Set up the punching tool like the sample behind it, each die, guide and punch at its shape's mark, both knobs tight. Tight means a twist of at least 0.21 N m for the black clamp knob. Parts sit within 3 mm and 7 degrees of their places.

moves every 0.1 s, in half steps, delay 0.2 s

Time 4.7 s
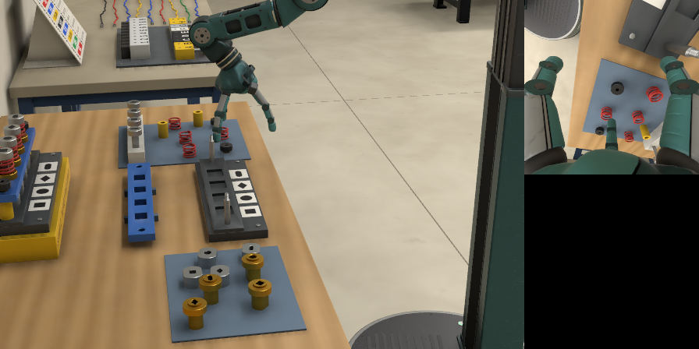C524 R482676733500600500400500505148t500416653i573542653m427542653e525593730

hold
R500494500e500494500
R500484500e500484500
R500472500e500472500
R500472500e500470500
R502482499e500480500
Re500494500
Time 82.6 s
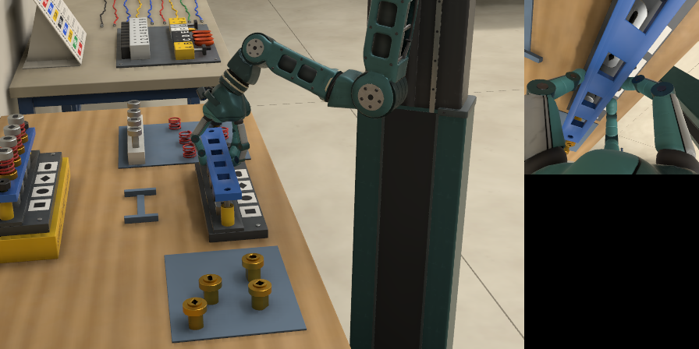C524 R479672670498600500599502515049t500450653i521512649m479512649e555626642

R500506500i488487493m510488494
R500506500i488487493m510488494
R503506500i488487493m510488494
R501506502i489487492m510488494
R502506499i489487492m510488494
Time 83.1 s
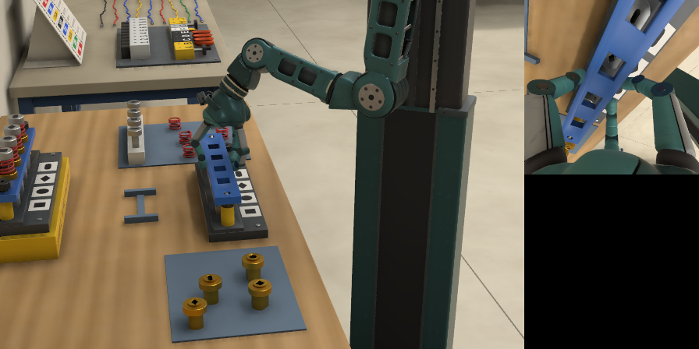C524 R479674670498600500599502515049t500450653i521512650m479512649e555626641

R502506499i489487493m509488494
R502502499i489487493m509487494
Ri489487493m509487494
Ri490487493m509487494
Ri490487493m509487494
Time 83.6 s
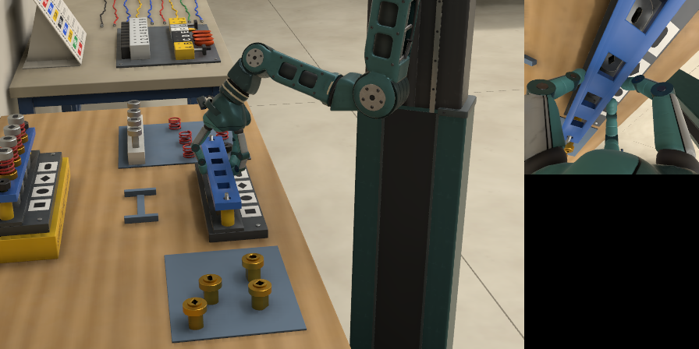C524 R479676670498600500599502515049t500450653i521512650m479512649e555626641

R500502500t500522496i491491495m508492496
Rt500507499i497496499m502497499
R500500500t500499500i501500500m499500500
R500498500t500499500i501501500m499501500
R500494500t500499500i502501500m498501500
R500480500500500497500t500499500i502501500m498501500
R500468500502502496500t500496500i507504501m493504501
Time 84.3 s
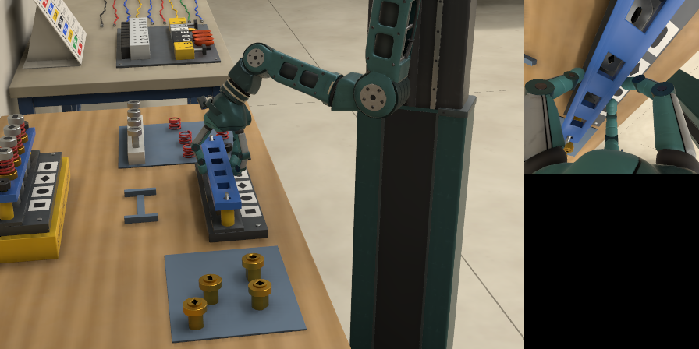C524 R479676670498600500599502515053t500447653i522513650m478513649e555626641

R500476500t500489499i521512501m480511502
R500490500499500498500t500488500i524514502m477513503
Rt500494500m482510502
R500500500t500501500
R502498499t500508500i496498500m504498500
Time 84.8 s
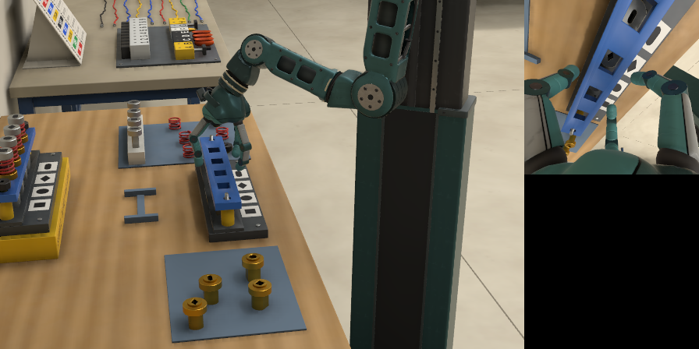C524 R479671670500600500599500514093t500435652i543525652m457525652e554626642

R502478496502496499500t500513500i489494500m510494500
R502456490502490499500t500515500m510494500
R504450465500476500500t500512500i490494500m510494500
R509458437500464500500t500511500i496498500m505497500
R514472420500456500500t500511500i496498500m504497500
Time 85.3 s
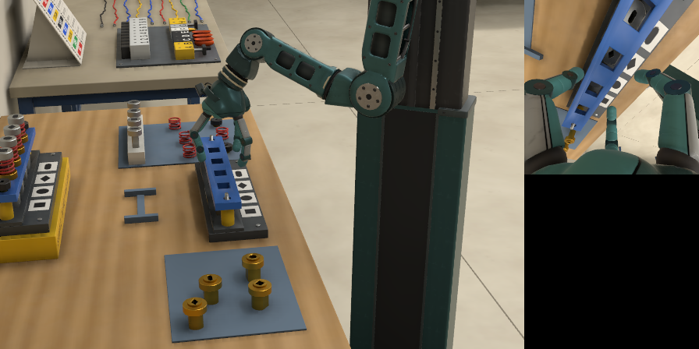C524 R479666669500600501598500519075t500450652i538522652m462522653e553626642

R514484417499452498500t500503499i495497499m505497498
R514494420499452498500t500509498i485491496m515491496
R513498423499452498500t500501500i499499500m502499500
R512500427499452498500t500509499i493496499m507496499
R510500431497450500500t500499501i507504502m493504502
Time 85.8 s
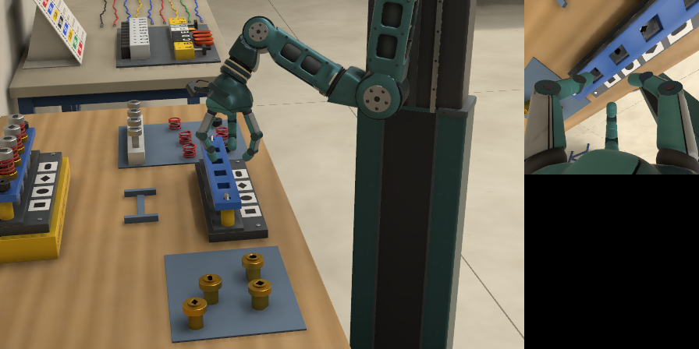C524 R483661649500600501583499556048t500463651i526515650m474515651e556626639

R510500431498452501500t500498501
R511500433498452501500
R511500433499452498500
R509500437499452498500
R509500437499452498500
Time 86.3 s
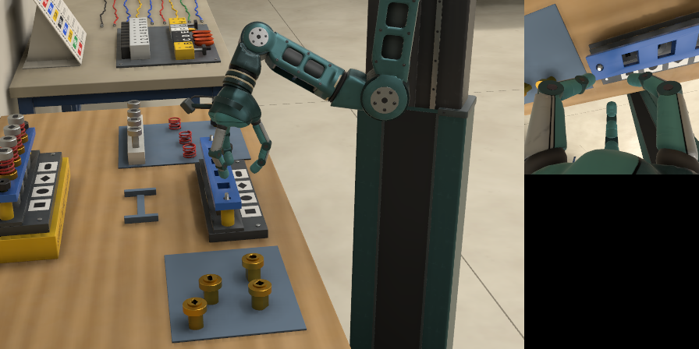C524 R486661631499600501552500586057t500463652i532518652m469518653e556626639

R509500437498452501500
R511500436498452501500
R509500437498452501500
R511500436497452503500
R512500437497454505500
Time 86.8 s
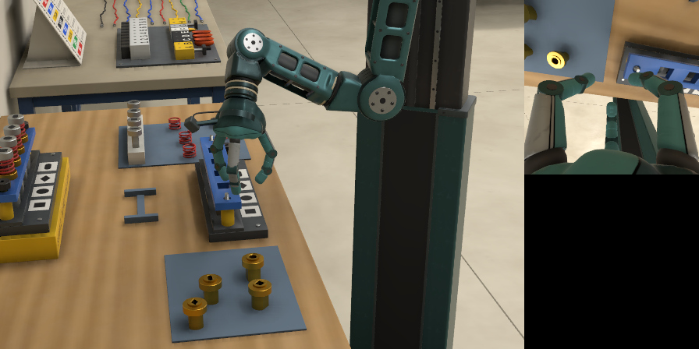C524 R488661615499600501511499599058t500463653i532519652m468518653e552626637

R512500437496454508500
R511500436495454510500
R511500436495452510500
R512498434495452510500
R511498430495454510500
